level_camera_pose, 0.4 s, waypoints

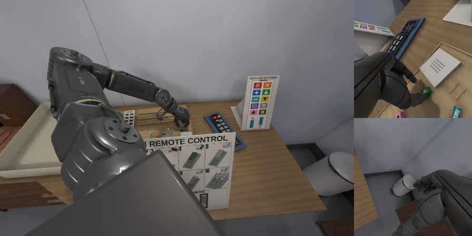R 458 220 68, 0 100 0, 80 0 60, 81, tips 13 -10 103, 18 89 104, 3 89 105, -11 90 102, -24 88 86. L 24 553 424, 0 100 0, -100 0 5, 12, tips 12 -22 104, 13 -57 105, 6 -37 63, -8 -34 55, -18 -33 50. Base. Head 53 49. Camera 600, 0 76 65, 100 0 0
R615555267500600500580500560081t500500500i500500500m500500500r500500500l500500500 L506638356500600500400500505012t500500500i500500500m500500500r500500500l500500500 B500500500 E500500

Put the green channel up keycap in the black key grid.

R614555267 L506644356500600500400500497012
